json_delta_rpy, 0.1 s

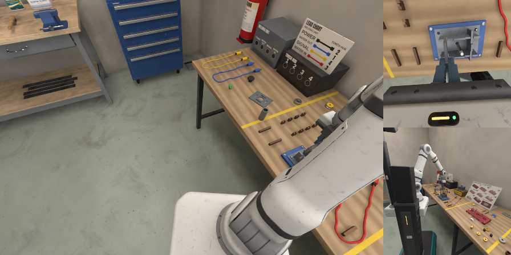R 360 -307 157, 0 -1 -100, -90 -45 0, 5. Base. Head 4 54. Camera -4 155 712, 59 4 -81, 6 -100 0

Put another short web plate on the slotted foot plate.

{"arm": {"position": {"x": 0.1, "y": 0.3, "z": -9.3}, "grip": 0.00}}
